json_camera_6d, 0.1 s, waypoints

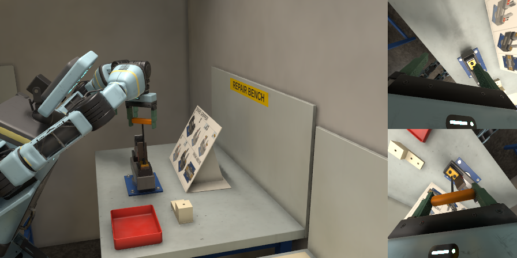R -198 -19 1507, 2 96 29, -93 -9 36, 89. L -313 -70 1787, 3 96 28, 86 12 -49, 110. Base. Camera 1546, -2 -96 -28
{"right": {"position": [-0.198, -0.019, 1.507], "rotation": [-0.373, 0.272, -0.887, -0.928, -0.092, 0.362], "gripper": 0.089}, "left": {"position": [-0.313, -0.070, 1.787], "rotation": [0.504, -0.253, 0.826, 0.863, 0.120, -0.491], "gripper": 0.110}, "base": [0.000, 0.000, 0.000]}

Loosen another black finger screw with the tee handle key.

{"right": {"position": [-0.196, -0.018, 1.505], "rotation": [-0.961, 0.096, -0.260, -0.277, -0.267, 0.923], "gripper": 0.079}, "left": {"position": [-0.314, -0.069, 1.788], "rotation": [0.510, -0.239, 0.826, 0.860, 0.116, -0.497], "gripper": 0.110}, "base": [0.000, 0.000, 0.000]}
